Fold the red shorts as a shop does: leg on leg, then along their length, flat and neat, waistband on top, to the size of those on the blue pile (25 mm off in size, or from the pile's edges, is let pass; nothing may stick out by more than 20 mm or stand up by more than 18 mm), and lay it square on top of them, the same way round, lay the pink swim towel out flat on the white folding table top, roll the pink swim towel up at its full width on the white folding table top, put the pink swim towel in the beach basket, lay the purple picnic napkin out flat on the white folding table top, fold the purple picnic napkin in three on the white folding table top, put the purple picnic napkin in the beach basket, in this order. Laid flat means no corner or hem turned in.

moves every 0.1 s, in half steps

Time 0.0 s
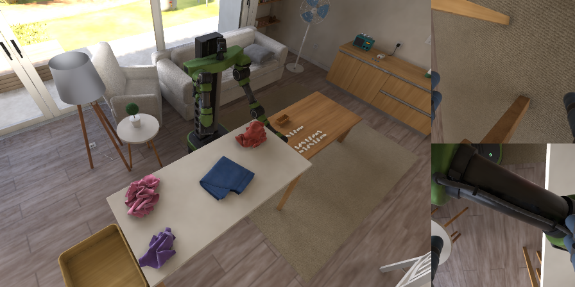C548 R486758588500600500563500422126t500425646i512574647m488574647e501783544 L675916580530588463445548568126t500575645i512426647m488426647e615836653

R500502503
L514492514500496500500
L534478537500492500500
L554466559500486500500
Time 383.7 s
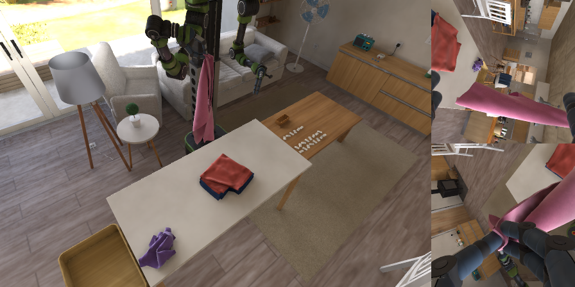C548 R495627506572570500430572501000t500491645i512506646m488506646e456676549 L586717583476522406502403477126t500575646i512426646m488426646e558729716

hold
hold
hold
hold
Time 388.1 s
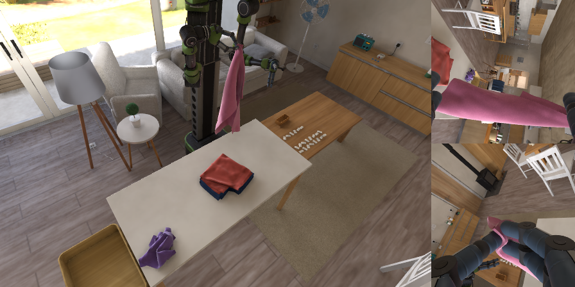C548 R535627530591540490467557425000t500491645i512506646m488505646e479695557 L611707594480516403501401483126t500575646i512426646m488426646e558730709

R550502534471484490500 L529490523
R551500536471484490500 L529492523499498498500
R550500534472486487500 L530494525
R550502534473486488500 L528494526499498498500
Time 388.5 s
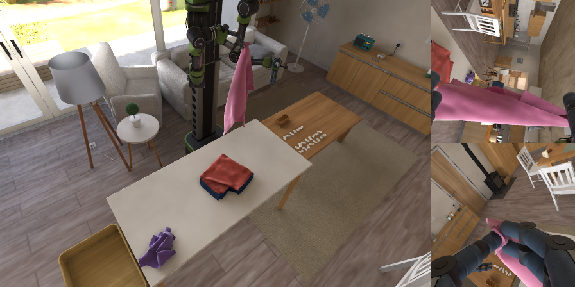C548 R543627535594533492477546414000t500491645i512506646m488505646e484696558 L615705597481516403500401484126t500575646i512426646m488426646e559730707

R550502534473486488500 L528494526
R550502534471484490500 L527494527499498498500
R552500533471484490500 L525494526
R552502533471484490500 L527494527500498497500
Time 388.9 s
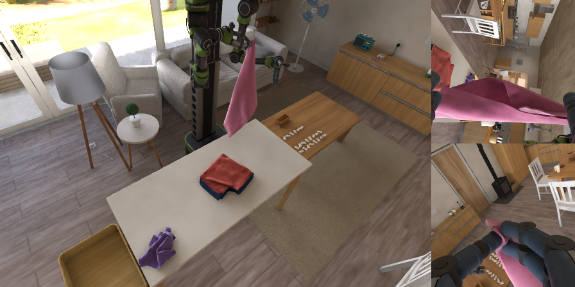C548 R552627539596526496487533407000t500491645i512506646m488505646e490698560 L620704601482516403500401484126t500575646i512426646m488426646e559730706

R552502533471484490500 L527494527500498497500
R552500533471484490500 L527494527
R550500534471484490500 L525496529502498499500
R550500534471486490500 L525496529502498499500
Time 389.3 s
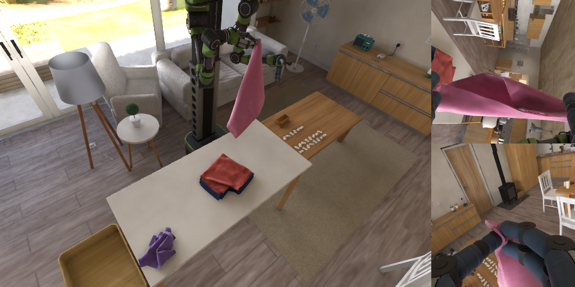C548 R560627544598520500497518402000t500491645i512506646m488505646e496698562 L624703605484516403499401484126t500575646i512426646m488426646e560730704

R550500534471486490500 L525496531502498499500
R548500536471486490500 L524496530500498497500
R547500534473486488500 L522496528
R534502527481488492500 L516498520502498499500
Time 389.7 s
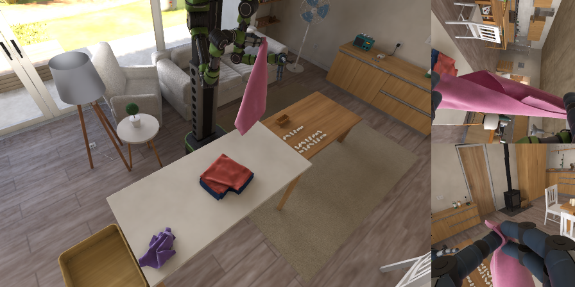C548 R568627549599515505505503400000t500491645i512506646m488505646e502698563 L628702609485517403498401483126t500575646i512426646m488426646e561730703

hold
hold
hold
hold
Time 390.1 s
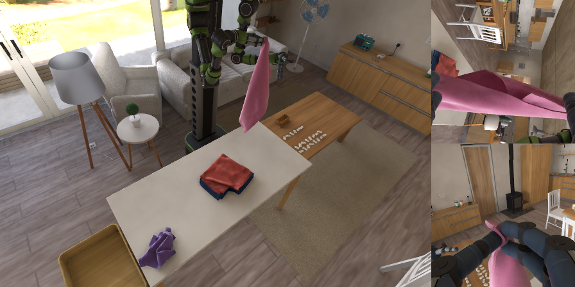C548 R569627550599514507507500400000t500491645i512506646m488505646e504698564 L629702610485518403498402482126t500575646i512426646m488426646e561730703

hold
hold
R500502503 L498502504
L497502502
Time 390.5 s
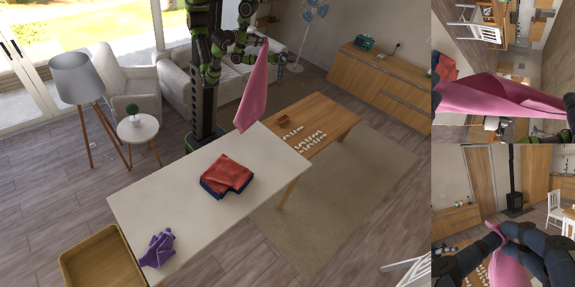C548 R569627550599514507507500400000t500491645i512506646m488505646e504698564 L629702610485518403498402482126t500575646i512426646m488426646e561730703

hold
R497500502
hold
hold
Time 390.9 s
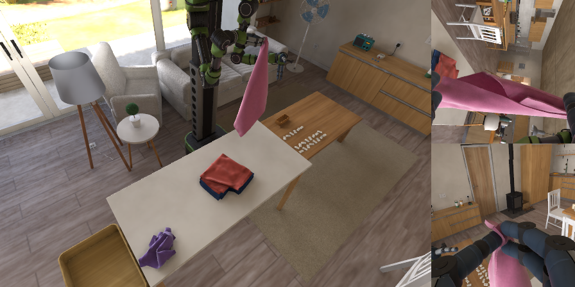C548 R569627550599514507507500400000t500491645i512506646m488505646e504698564 L628702610485518403498402482126t500575646i512426646m488426646e561730703

hold
hold
hold
hold
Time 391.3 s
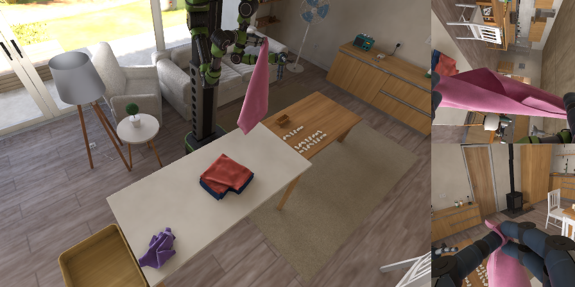C548 R569627550599514507507500400000t500491645i512506646m488505646e504698564 L628702610485518403498402482126t500575646i512426646m488426646e561730703

hold
hold
hold
hold
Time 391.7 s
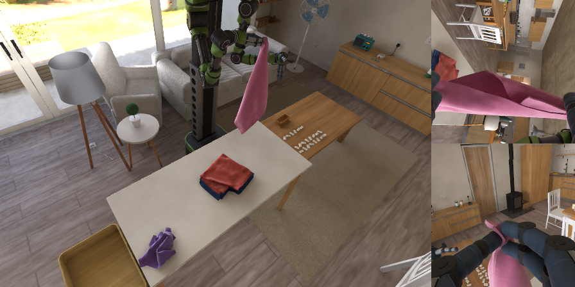C548 R569627550599514507507500400000t500491645i512506646m488505646e504698564 L628702610485518403498402482126t500575646i512426646m488426646e561730703

hold
hold
hold
hold
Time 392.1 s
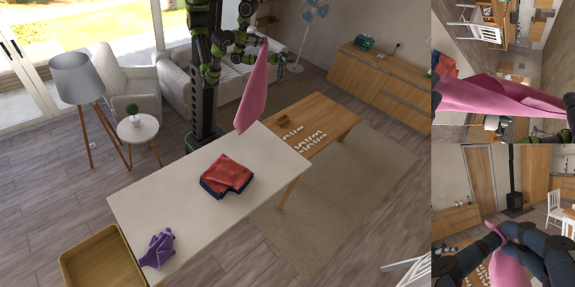C548 R569627550599514507507500400000t500491645i512506646m488505646e504698564 L628702610485518403498402482126t500575646i512426646m488426646e561730703

hold
hold
hold
hold
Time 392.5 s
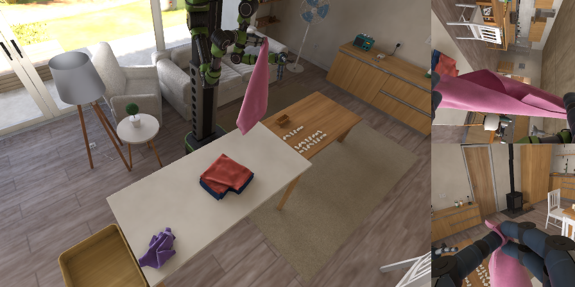C548 R569627550599514507507500400000t500491645i512506646m488505646e504698564 L628702610485518403498402482126t500575646i512426646m488426646e561730703

hold
hold
hold
hold
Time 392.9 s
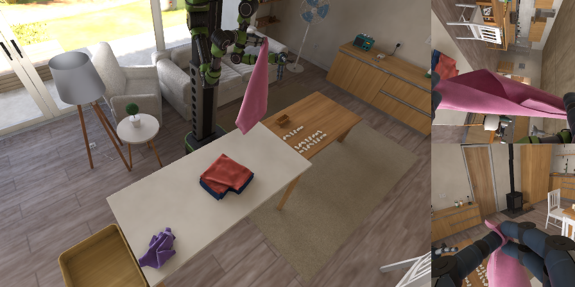C548 R569627550599514507507500400000t500491645i512506646m488505646e504698564 L628702610485518403498402482126t500575646i512426646m488426646e561730703

hold
hold
hold
hold
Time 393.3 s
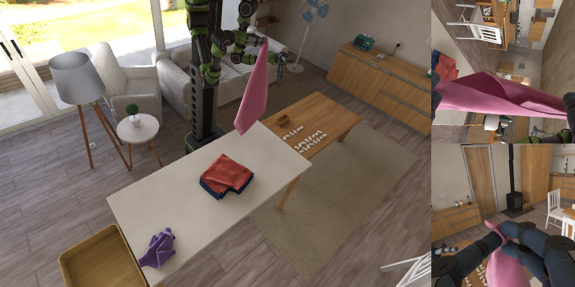C548 R569627550599514507507500400000t500491645i512506646m488505646e504698564 L628702610485518403498402482126t500575646i512426646m488426646e561730703

hold
hold
hold
hold
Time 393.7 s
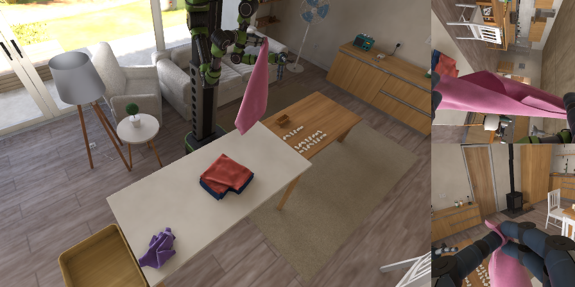C548 R569627550599514507507500400000t500491645i512506646m488505646e504698564 L628702610485518403498402482126t500575646i512426646m488426646e561730703

hold
hold
hold
hold
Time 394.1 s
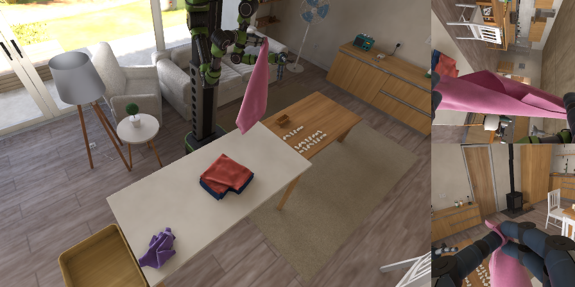C548 R569627550599514507507500400000t500491645i512506646m488505646e504698564 L628702610485518403498402482126t500575646i512426646m488426646e561730703

hold
hold
hold
hold
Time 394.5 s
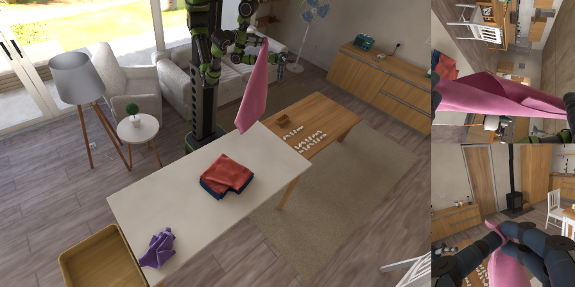C548 R569627550599514507507500400000t500491645i512506646m488505646e504698564 L628702610485518403498402482126t500575646i512426646m488426646e561730703

hold
hold
hold
hold
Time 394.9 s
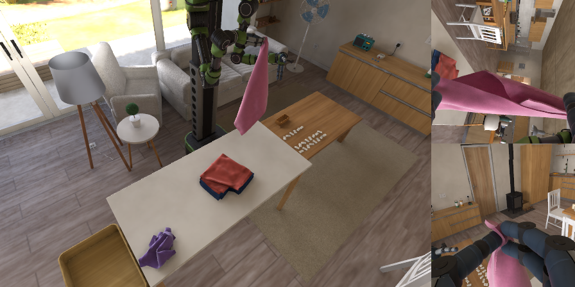C548 R569627550599514507507500400000t500491645i512506646m488505646e504698564 L628702610485518403498402482126t500575646i512426646m488426646e561730703

hold
hold
hold
hold
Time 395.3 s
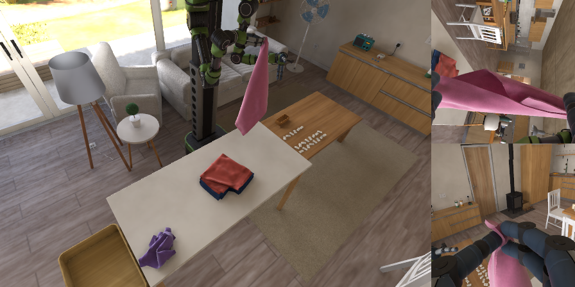C548 R569627550599514507507500400000t500491645i512506646m488505646e504698564 L628702610485518403498402482126t500575646i512426646m488426646e561730703

L492492471503508508500t500498500i500502500m500502500
L483484437508518514500t500490500i500510500m500510500
L474476409512526519500t500488500i500512500m500512500
L471474398515528522500t500489500i500512500m500512500
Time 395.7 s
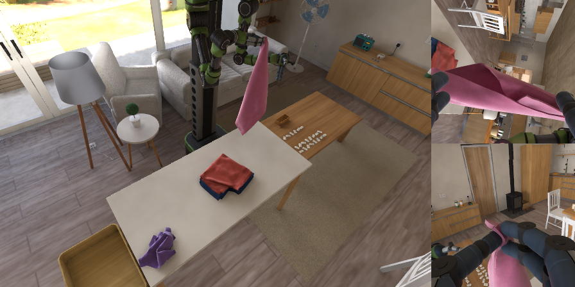C548 R569627550599514507507500400000t500491645i512506646m488505646e504698564 L625700600475521405503403478111t500565646i512436647m488437647e566731701

L471474395515528522500t500490500i500511500m500511500
L470472394515528522500t500497500i500501500m500501500
L468472395516528520500t500491501i500507501m500507501
L468472395516528520500t500499500i500503500m500503500
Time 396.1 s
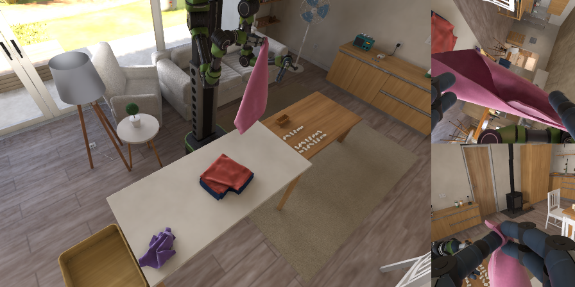C548 R569627550599514507507500400000t500491645i512506646m488505646e504698563 L620695583457525413510406468096t500557646i512443647m488443647e579730691

L469472397516528520500t500497499
L470474401515526522500t500499499i500502499m500502499
L478480431510520515500t500499500i500501500m500501500
L487490461t500485500i500512500m500512500
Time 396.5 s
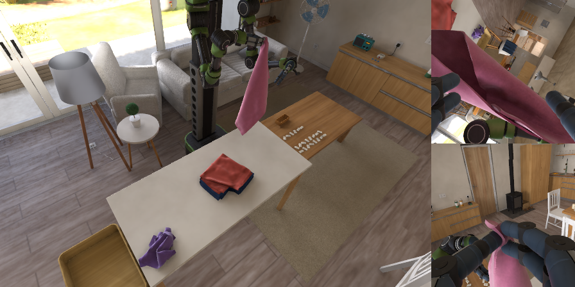C548 R569627550599514507507500400000t500491645i512506646m488505646e504698564 L615691568443526422515410460091t500555646i512447647m488447647e588726678

Lt500499500i500501500m500501500
Lt500491500i500507500m500507500
L499500506500500500500t500506500i500495500m500495500
hold
